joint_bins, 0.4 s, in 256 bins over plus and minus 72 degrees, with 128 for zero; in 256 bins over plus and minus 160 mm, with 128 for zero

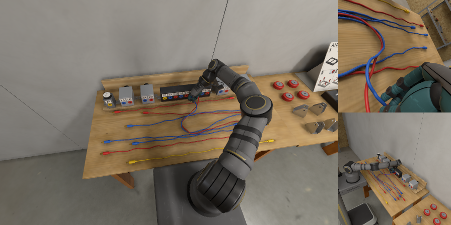R joints 50 77 68 64 -33 82 -114, 527 -73 907, 14 0 -99, -39 92 -5, 5, tips 13 29 105, 22 45 106, 5 47 105. Torso joints 591. Base. Head -9 55. Camera 11 147 1553, 57 -9 -82, -15 -99 0

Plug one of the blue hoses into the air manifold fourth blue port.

123 130 127 120 128 131 127 0 128 135 126 128 128 128 128 123 126 128 128 128 128 128 128
